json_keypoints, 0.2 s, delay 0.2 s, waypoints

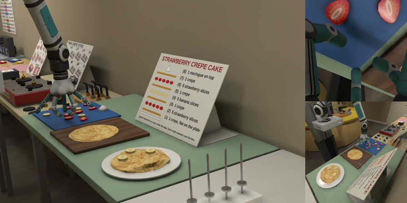R 511 189 51, 0 0 -100, -49 -87 0, 52, tips 0 -34 134, 113 -37 129, 20 27 135, -20 27 135, -112 -37 129. Base. Camera -313 -1355 544, 62 74 -26, 75 -65 -6
{"arm": {"points": [511.3, 189.4, 171.4, 528.7, 220.1, 51.2, 493.4, 157.7, 51.5], "thumb": [0.0, -33.9, 134.3], "index": [112.8, -36.7, 129.2], "middle": [20.0, 27.4, 134.6], "ring": [-19.7, 27.3, 134.6], "little": [-112.4, -36.6, 129.5]}, "base": [0.0, 0.0, 0.000]}

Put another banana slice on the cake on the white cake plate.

{"arm": {"points": [510.8, 289.9, 171.0, 528.0, 321.4, 51.1, 493.0, 258.9, 51.0], "thumb": [0.0, -33.7, 135.4], "index": [111.4, -36.6, 130.3], "middle": [20.1, 27.7, 134.7], "ring": [-19.9, 27.5, 134.7], "little": [-112.6, -36.4, 130.1]}, "base": [-0.4, -0.2, 0.000]}
